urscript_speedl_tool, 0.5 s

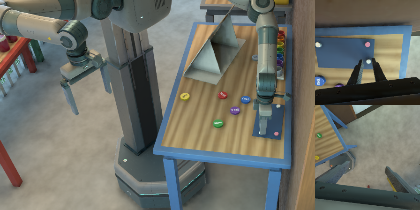R -323 899 1039, 0 100 0, -74 0 -68, 128. L 307 1322 1247, 0 100 1, -12 1 -99, 30. Base. Camera 1356, -8 67 74, 99 11 0

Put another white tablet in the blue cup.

speedl(in_tool([-0.001, -0.001, -0.001, 0.00, 0.00, 0.00]), a=5) # right
rq_move(0) # right
speedl(in_tool([0.000, -0.001, 0.000, 0.00, 0.00, 0.00]), a=5) # left
rq_move(195) # left
set_base([0.000, 0.000, 0.000])
